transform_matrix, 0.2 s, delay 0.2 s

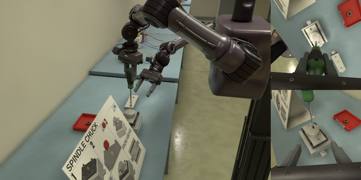R 444 -99 162, 37 70 -62, 88 -47 0, 70. L 483 -11 280, 0 0 -100, 84 -55 0, 31. Base. Camera 240 1005 741, 19 -87 -45, -98 -21 0
right matrix: 0.289 0.884 0.368 0.444 0.543 -0.467 0.697 -0.099 0.788 -0.002 -0.615 0.162; gripper: 0.070
left matrix: 0.547 0.837 0.004 0.483 0.837 -0.547 0.004 -0.011 0.005 0.001 -1.000 0.280; gripper: 0.031
base: 0.000 0.000 0.000

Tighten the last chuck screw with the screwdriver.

right matrix: 0.289 0.884 0.368 0.443 0.543 -0.467 0.697 -0.099 0.788 -0.002 -0.615 0.162
left matrix: -0.242 0.970 0.005 0.481 0.970 0.242 -0.006 -0.038 -0.006 0.003 -1.000 0.274; gripper: 0.000
